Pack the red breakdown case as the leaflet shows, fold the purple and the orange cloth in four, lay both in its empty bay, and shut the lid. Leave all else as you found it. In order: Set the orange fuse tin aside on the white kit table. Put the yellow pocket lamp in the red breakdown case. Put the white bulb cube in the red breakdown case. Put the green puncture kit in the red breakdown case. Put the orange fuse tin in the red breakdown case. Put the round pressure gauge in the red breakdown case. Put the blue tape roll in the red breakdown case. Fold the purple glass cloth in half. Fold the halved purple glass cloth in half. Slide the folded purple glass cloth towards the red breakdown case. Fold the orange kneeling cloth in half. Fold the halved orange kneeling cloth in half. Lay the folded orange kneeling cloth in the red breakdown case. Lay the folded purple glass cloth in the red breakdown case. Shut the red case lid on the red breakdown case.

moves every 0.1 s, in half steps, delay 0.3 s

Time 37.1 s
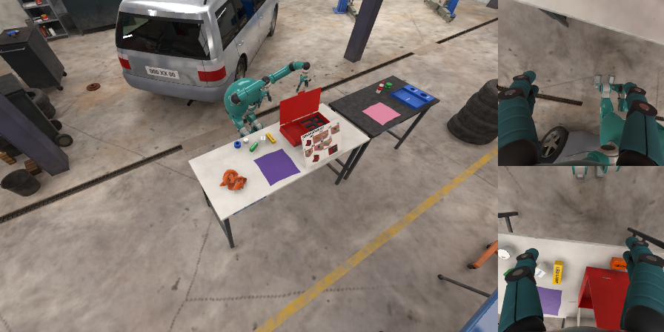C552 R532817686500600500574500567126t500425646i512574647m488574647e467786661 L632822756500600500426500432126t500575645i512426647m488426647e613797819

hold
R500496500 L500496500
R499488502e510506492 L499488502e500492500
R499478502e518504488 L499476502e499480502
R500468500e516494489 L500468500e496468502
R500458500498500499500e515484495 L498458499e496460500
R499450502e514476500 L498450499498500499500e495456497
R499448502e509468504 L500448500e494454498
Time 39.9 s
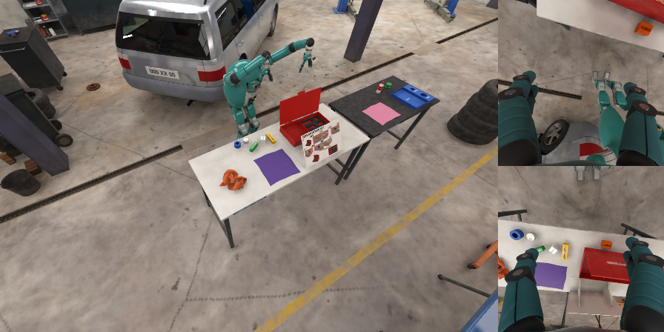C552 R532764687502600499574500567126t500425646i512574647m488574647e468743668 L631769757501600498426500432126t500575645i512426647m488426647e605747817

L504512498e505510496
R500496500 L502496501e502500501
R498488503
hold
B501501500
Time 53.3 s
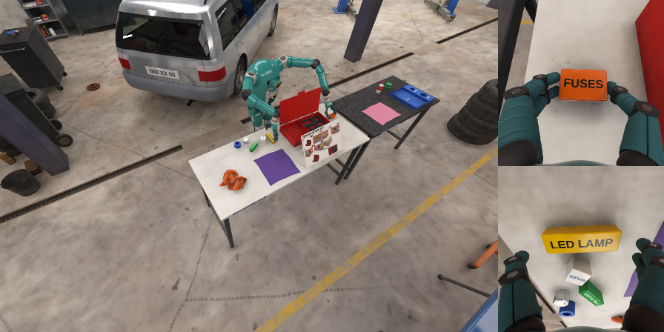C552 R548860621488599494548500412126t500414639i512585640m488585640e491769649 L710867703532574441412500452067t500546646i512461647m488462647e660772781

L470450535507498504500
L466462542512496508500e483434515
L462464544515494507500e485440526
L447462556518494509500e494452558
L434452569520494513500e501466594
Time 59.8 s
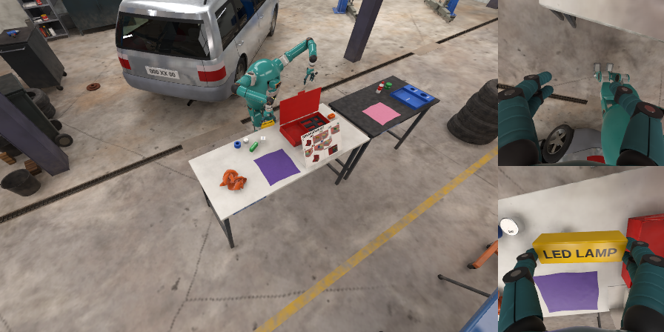C552 R538829629500600500591500541125t500426646i512569646m488569646e469758656 L648812769500600500426500433086t500553646i512449647m488449647e649747843

B498485496
B497483495
B497480494
B497478493
B496475492
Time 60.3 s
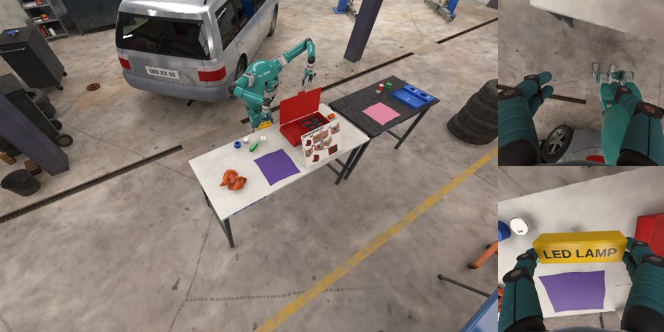C552 R531829625500600500592500540125t500426646i512569646m488569646e463758654 L642812764500600500425500434086t500553646i512449647m488449647e645747839

B496473492
B496471491
B495469491
B495467490
B495466490
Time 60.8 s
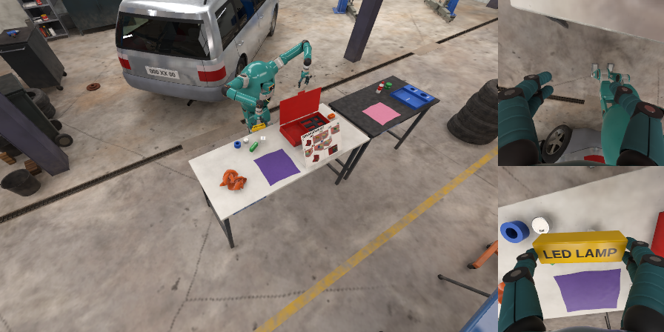C552 R516829618500600500593500537125t500426646i512569646m488569646e449758649 L631812754500600500423500436086t500553646i512449647m488449647e636747829

R498500499 B494465489
B494463489
B494462488
B494461488
B494461488
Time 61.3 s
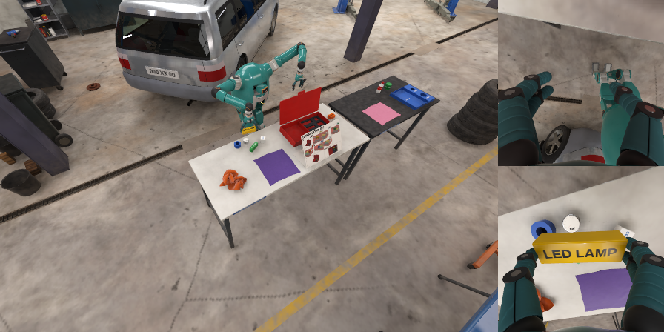C552 R494829609500600500594500534125t500426646i512569646m488569646e430758642 L614812740500600500421500439086t500553646i512449647m488449647e623747815

B494460488
B494460488
B494460488
B494460488
B494461488
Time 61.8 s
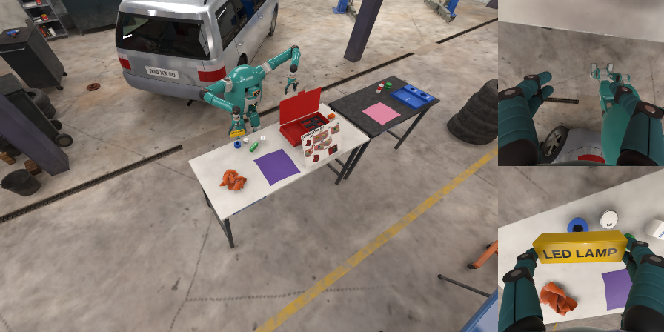C552 R468829599500600500596500529125t500426646i512569646m488569646e406758635 L595812724500600500418500443086t500553646i512449647m488449647e607747799

B494462489
B494462489
B494464489
B494465489
B495466489
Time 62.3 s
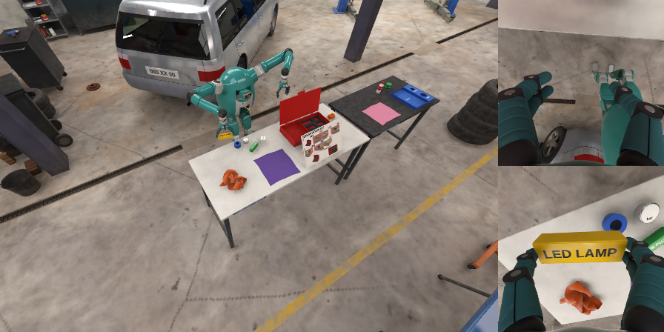C552 R442829591500600501597500525125t500426646i512569646m488569646e381758629 L574812710500600500415500447086t500553646i512449647m488449647e589747784

B495468490
B495469491
B496471492
B496473492
B496476492
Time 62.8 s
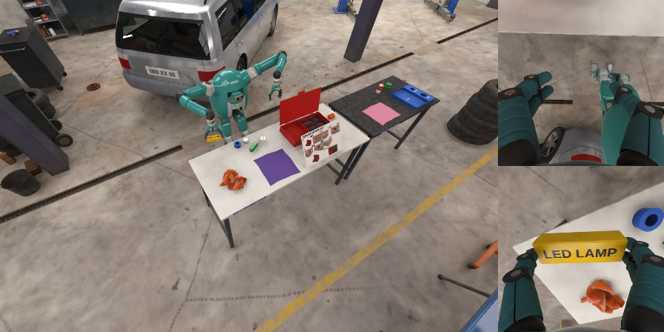C552 R419829584500600501598500521125t500426646i512569646m488569646e359758625 L556812698500600500413500450086t500553646i512449647m488449647e574747772

B497478493
B497481494
B497483495
B498486496
B499488497
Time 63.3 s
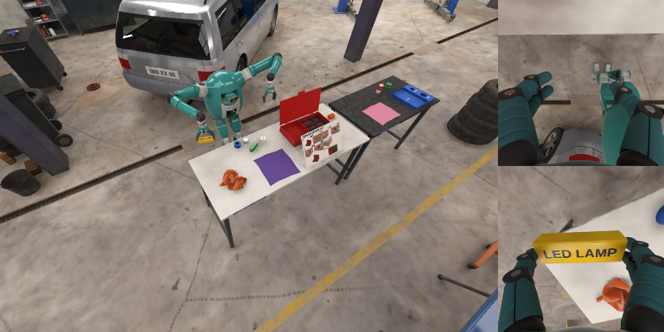C552 R402829580500600500598500519125t500426646i512569646m488569646e343758623 L542812690500600500412500452086t500553646i512449647m488449647e562747763

B499491497
B499494498
hold
B501499498
B503498493
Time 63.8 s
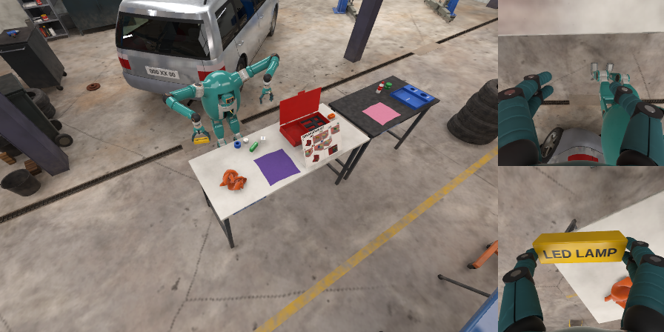C552 R394829578500600501599500517125t500426646i512569646m488569646e335758622 L535812686500600500411500454086t500553646i512449647m488449647e555747758

B506495486
B509492478
B511490471
B514487464
B517485459
